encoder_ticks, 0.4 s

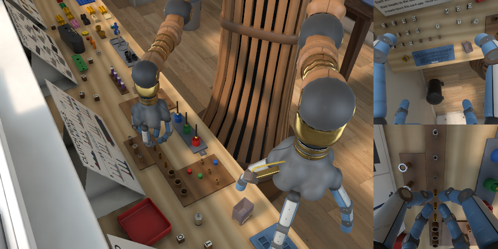R joints 14 10 -28 90 5 -99 -86, 601 -146 73, 0 0 -100, -20 98 0, 23, tips 0 -21 179, 21 0 179, 0 21 179, -21 0 179. L joints 7 52 3 62 -2 -113 80, 849 359 361, 0 0 -100, 0 -100 0, 195, tips 0 110 179, 110 0 179, 0 -110 179, -110 0 179. Torso joints 511. Camera 1302 361 1020, -61 -33 -72, -45 89 -2
2207,2162,1726,3075,2103,924,1064,23,0,-21,179,21,0,179,0,21,179,-21,0,179,2133,2635,2078,2750,2022,761,2959,195,0,110,179,110,0,179,0,-110,179,-110,0,179,511

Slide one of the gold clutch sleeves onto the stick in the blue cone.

2207,2160,1725,3054,2101,947,1063,23,0,-21,179,21,0,179,0,22,179,-21,0,179,2132,2635,2078,2749,2022,762,2959,195,0,110,179,110,0,179,0,-110,179,-110,0,179,510
